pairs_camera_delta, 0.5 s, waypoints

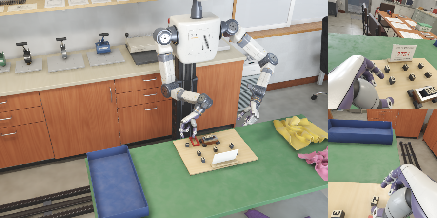R 138 151 1923, 3 100 -2, -100 3 -3, 27, tips 15 18 124, 15 76 125, 6 44 74, -10 40 66, -21 39 60. L 447 72 1947, -72 67 16, -30 -52 80, 28, tips 15 -17 124, 15 -76 126, 6 -43 74, -10 -40 66, -22 -39 59. Base. Camera 1260, -1 -84 -55

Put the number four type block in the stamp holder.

R: position x=-2 y=+35 z=+9 rotation rx=+0.1 ry=-0.1 rz=-0.1 grip=-27 thumb thumb_x=+1 thumb_y=+23 thumb_z=-4 index index_x=+3 index_y=-21 index_z=-4 middle middle_x=+0 middle_y=+0 middle_z=-3 ring ring_x=+0 ring_y=+0 ring_z=-3 little little_x=+0 little_y=+0 little_z=-3 | L: position x=-1 y=+0 z=+0 grip=+1 thumb thumb_x=+0 thumb_y=+1 thumb_z=+0 index index_x=+0 index_y=+0 index_z=+0 middle middle_x=+0 middle_y=+0 middle_z=+0 ring ring_x=+0 ring_y=+0 ring_z=+0 little little_x=+0 little_y=+0 little_z=+0 | base forward=+0 left=+0 turn_left=+0.0
